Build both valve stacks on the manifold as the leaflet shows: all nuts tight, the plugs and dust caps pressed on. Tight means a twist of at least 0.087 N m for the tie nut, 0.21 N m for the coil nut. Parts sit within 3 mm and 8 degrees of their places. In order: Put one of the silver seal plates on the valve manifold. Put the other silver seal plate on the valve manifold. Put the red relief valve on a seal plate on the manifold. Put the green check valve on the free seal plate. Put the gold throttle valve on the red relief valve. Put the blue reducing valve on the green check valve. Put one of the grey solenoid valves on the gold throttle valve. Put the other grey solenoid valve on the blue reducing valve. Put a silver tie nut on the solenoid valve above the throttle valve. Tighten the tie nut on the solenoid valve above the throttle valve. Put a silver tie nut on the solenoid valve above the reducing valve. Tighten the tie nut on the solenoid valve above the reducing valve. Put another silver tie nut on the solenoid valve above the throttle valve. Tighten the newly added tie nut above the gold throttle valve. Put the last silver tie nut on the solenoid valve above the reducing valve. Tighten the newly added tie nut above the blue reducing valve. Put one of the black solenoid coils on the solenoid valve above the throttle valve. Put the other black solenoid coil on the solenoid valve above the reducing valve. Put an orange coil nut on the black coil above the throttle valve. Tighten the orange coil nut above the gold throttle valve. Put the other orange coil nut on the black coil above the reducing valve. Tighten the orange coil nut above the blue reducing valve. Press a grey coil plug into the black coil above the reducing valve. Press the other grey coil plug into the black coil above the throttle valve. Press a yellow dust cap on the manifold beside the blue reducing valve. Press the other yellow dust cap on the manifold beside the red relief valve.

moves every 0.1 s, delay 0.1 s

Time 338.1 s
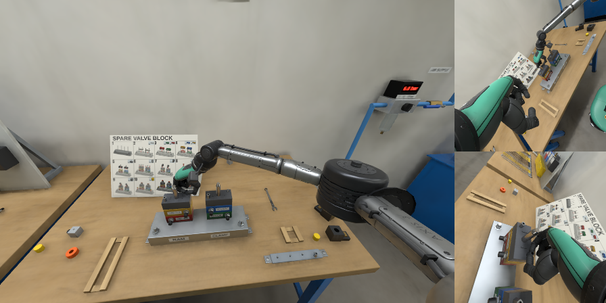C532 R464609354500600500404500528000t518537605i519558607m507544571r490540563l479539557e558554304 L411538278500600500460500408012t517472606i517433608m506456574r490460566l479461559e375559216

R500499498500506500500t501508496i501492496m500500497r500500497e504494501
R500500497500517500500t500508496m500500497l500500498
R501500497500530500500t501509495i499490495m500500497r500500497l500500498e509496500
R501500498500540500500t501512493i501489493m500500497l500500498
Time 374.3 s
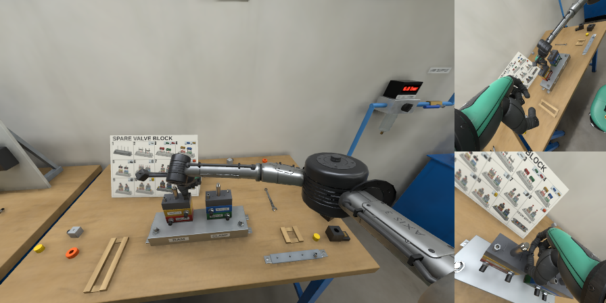C532 R464609353499600501492499600000t516536606i519557609m507545563r490542556l478542551e549551304 L411539278500600500460500408012t517472606i517433608m506456574r490460566l479461559e375559217

Rt500502499i500497499
Rt500499500i500501500
Rt500498500i499502500
Rt501498500i500502500
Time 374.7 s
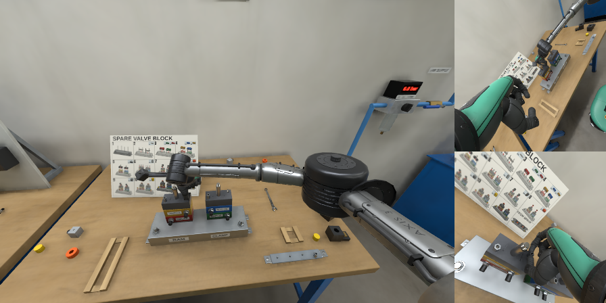C532 R464609353499600501492499600002t516535606i519558609m507545563r490542556l478542551e549551304 L411539278500600500460500408012t517472606i517433608m506456574r490460566l479461559e375559217

Rt500497501i500503500
Rt500493500i499508499m500499503r500499502l500499501
Rt501494500m500498507r500499504l501497503
Ri499505499m500498507r500497505l500498505
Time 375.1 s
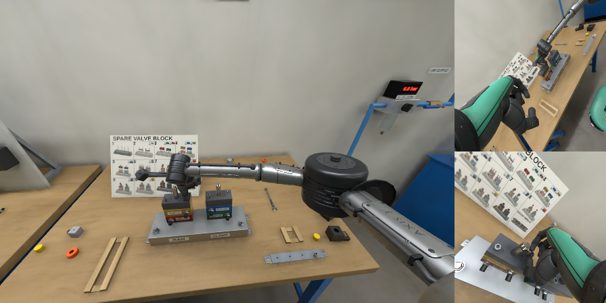C532 R464609353500600500492500600011t516529606i518565608m507544566r490541558l478540552e549551304 L411539278500600500460500408012t517472606i517433608m506456574r490460566l479461559e375559217

Rm500499507r500499506l500499503
Rm499500505l500500502
Rr500501503l501500502
Rm500501502r500500502
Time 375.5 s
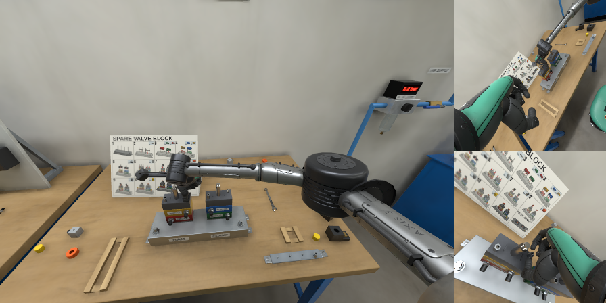C532 R464609353500600500492500600012t517528606i518566608m506543573r490541564l479539557e549551304 L411539278500600500460500408012t517472606i517433608m506456574r490460566l479461559e375559217

Rr500500502
Rl500500502
R501496500r500500501
R502486498500501500500l500500502
R509479492499500500500
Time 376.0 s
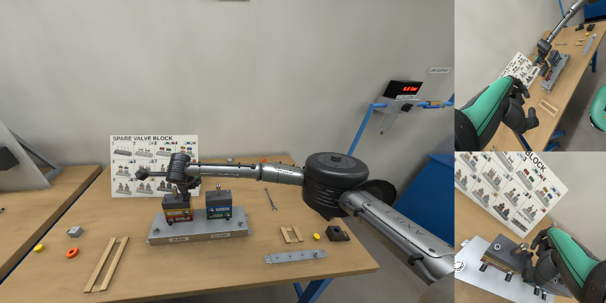C532 R465606353500600500492499600012t517528607i518567608m507544574r490540566l479539559e549550304 L411539278500600500460500408012t517472606i517433608m506456574r490460566l479461559e375559217

R523483479499497500500
R536491467500494499500
R544496459500492499500e556496495
R548500458499491500500e558496490
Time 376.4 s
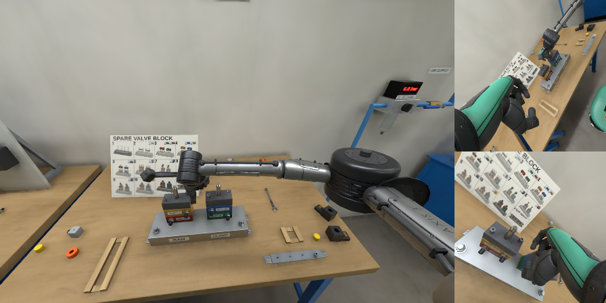C532 R477601341500600501485499599012t517528607i518567608m507544574r490540566l479539560e566548304 L411539278500600500460500408012t517472606i517433608m506456574r490460566l479461559e375559217

R550503460498491500500e559497485
R552508464498491499500e559499479
R555513472499491499500e561502471
R558518480499491500500e560501463
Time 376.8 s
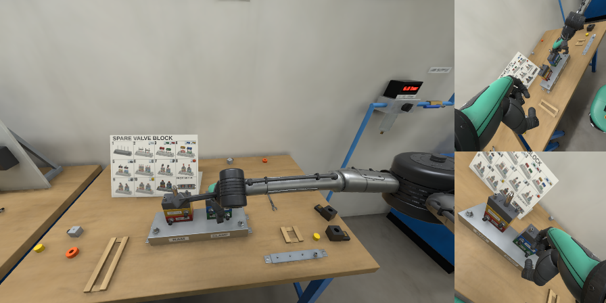C532 R499604327500600501473499596012t517528607i518567608m507544574r490540566l479539560e591547296 L411539278500600500460501408012t517472606i517433608m506456574r490460566l479461559e375559217

R559523488499491500500
R558524492499492500500
R558525494499492500500
R557525495499492500500
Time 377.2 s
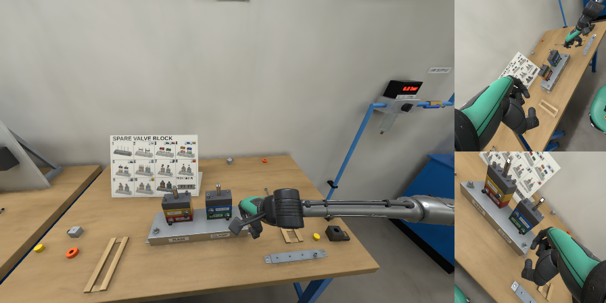C532 R523614323500600500461500592012t517528607i518567608m507544574r490540566l479539560e613548276 L411539278500600500460500408012t517472606i517433608m506456574r490460566l479461559e374559217

R557525495499491500500
R558525495500492500500
R558525495500492500500
R558525495500492500500
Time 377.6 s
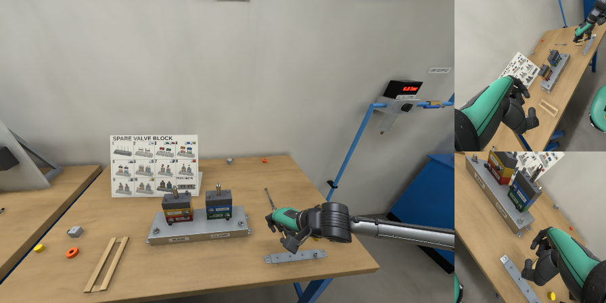C532 R547625321500600500450500587012t517528607i518567608m507544574r490540566l479539560e625545255 L411539278500600500460500408012t517472606i517433608m506456574r490460566l479461559e375559217

R558525495500492500500
R555524496500492500500
R548521496500493500500
R539516497500494500500
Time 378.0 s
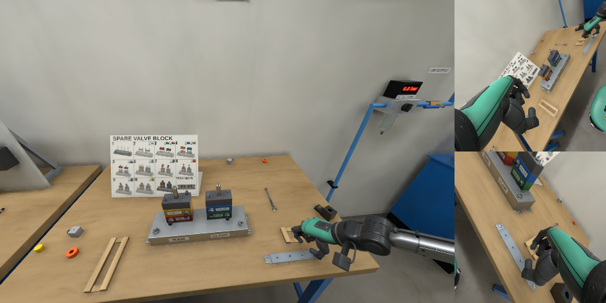C532 R570635319500600500441500581012t517528607i518566608m507544574r490540566l479539560e627542243 L411539278500600500460500408012t517472606i517433608m506456574r490460566l479461559e374559217

R527511498500496499500
R516506499
R507503500500499500500
R502501500500499500500
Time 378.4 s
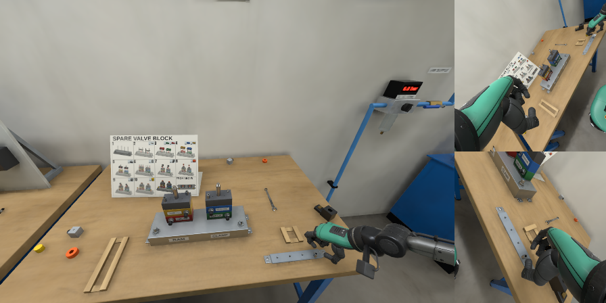C532 R578638319500600500438500578012t517528607i518567608m507544574r490540566l479539560e628542241 L411539278500600500460500408012t517472606i517433608m506456574r490460566l479461559e375559217

hold
hold
R499510504500498500500t500501500i500499500
R499521507500496501500t500504499i500497499m500500499r500500499l500500499
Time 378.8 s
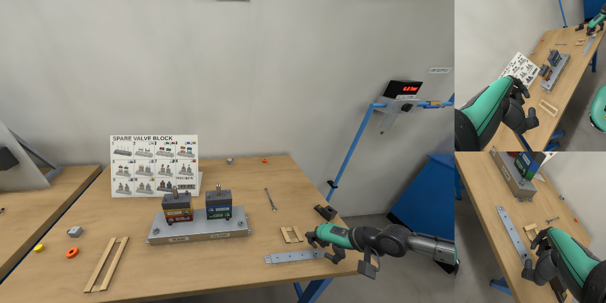C532 R578639319501600500437500577012t517528607i518566608m507544574r490540566l479539560e628542242 L411539278500600500460500408012t517472606i517433608m506456574r490460566l479461559e375559217

R499525506500496501500t500501499i500499499m499500500r499500500l501500500
R500520503500498500500t501500500i500499500l501500500
R500511500t500499501m500500501r500500501l500500501
Ri500500501
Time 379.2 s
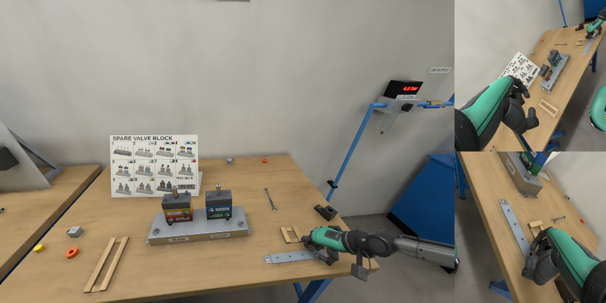C532 R577648321500600500434500575010t518529606i518565607m506544574r490540566l479539560e626545248 L411539278500600500460500408012t517472606i517433608m506456574r490460566l479461559e374559216

hold
Rt500503500i500497500
Rt500505500i500495500
Ri500495500
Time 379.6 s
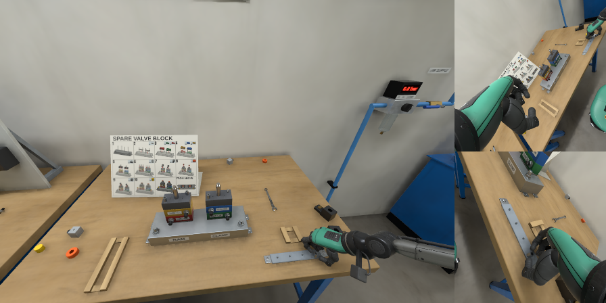C532 R578648321500600500434500575007t518531607i518563608m506544574r490540566l479539560e626546248 L411539278500600500460500408012t517472606i517433608m506456574r490460566l479461559e375559217

Ri501495500
Ri501495500
Rt500501500
Rt500502500
